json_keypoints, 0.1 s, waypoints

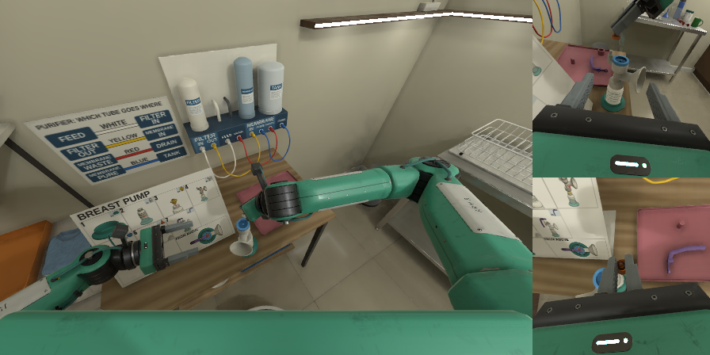R 462 53 1020, 49 42 -77, 65 -76 0, 12. L 359 221 999, 42 -88 -20, -90 -43 0, 80. Base. Camera 133 2 1498, 68 0 -73, 0 -100 0
{"right": {"points": [403.2, 3.3, 1111.8, 451.6, 65.2, 1019.8, 472.2, 41.0, 1019.8]}, "left": {"points": [308.2, 326.7, 1023.8, 313.6, 199.2, 999.3, 403.6, 242.0, 999.2]}, "base": [0.0, 0.0, 0.000]}

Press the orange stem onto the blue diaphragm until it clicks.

{"right": {"points": [371.4, 25.4, 1098.0, 423.9, 82.6, 1005.9, 436.9, 67.1, 1005.9]}, "left": {"points": [308.6, 326.3, 1023.8, 314.3, 198.8, 999.4, 404.3, 241.8, 999.3]}, "base": [0.0, 0.2, 0.000]}
